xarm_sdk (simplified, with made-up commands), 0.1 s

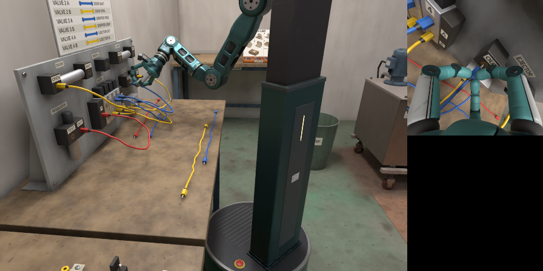R 494 327 978, 46 62 -64, 86 -48 15, 12, tips 0 -16 135, 9 5 133, -13 8 135. Base. Camera -690 864 1290, 71 -56 -42, -62 -78 -2
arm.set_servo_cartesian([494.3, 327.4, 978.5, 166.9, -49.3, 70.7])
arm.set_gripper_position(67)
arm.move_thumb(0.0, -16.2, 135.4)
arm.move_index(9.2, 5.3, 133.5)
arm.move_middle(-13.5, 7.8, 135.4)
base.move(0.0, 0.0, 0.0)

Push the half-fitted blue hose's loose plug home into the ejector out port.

arm.set_servo_cartesian([495.5, 328.2, 977.4, 167.0, -49.2, 70.7])
arm.set_gripper_position(0)
arm.move_thumb(0.0, -11.0, 132.3)
arm.move_index(9.0, 5.6, 133.4)
arm.move_middle(-7.2, 3.6, 130.3)
